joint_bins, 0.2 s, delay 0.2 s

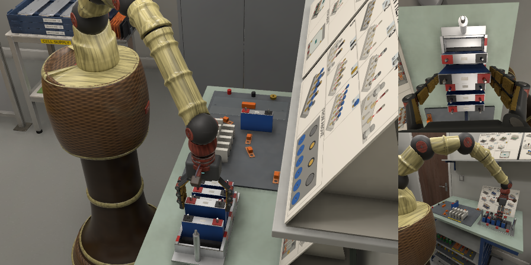R joints 48 46 25 61 0 47 -135, 515 -539 114, -1 0 -100, -100 6 1, 119. Torso joints 407. Base. Camera 707 -1544 1136, -16 79 -59, 99 16 -4

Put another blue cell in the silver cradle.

128 132 129 126 128 126 128 211 128 128 128 128
